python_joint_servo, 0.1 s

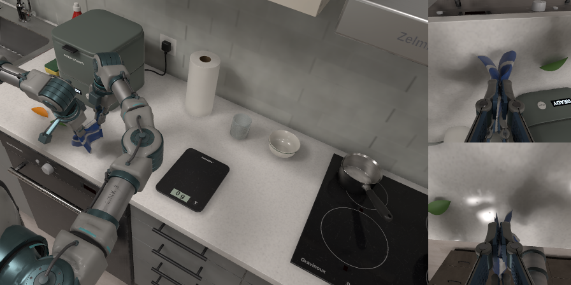R joints 98 -4 -88 55 103 -89 -119, 544 114 114, -8 17 -98, -4 -98 -17, 2. L joints 104 33 -91 120 81 -98 81, 454 117 128, 33 16 -93, 4 98 18, 4. Torso joints 350. Base. Camera -93 -518 931, 66 24 -71, 46 -88 14
right.servo_j([1.715, -0.064, -1.528, 0.962, 1.789, -1.548, -2.070])
right.gripper.move(0.002)
left.servo_j([1.818, 0.581, -1.587, 2.088, 1.417, -1.707, 1.416])
left.gripper.move(0.004)
torso.move(0.350)
base.move(0.000, 0.000, 0.000)

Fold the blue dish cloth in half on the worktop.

right.servo_j([1.705, -0.084, -1.518, 0.930, 1.784, -1.535, -2.120])
right.gripper.move(0.001)
left.servo_j([1.820, 0.582, -1.594, 2.085, 1.411, -1.723, 1.433])
left.gripper.move(0.006)
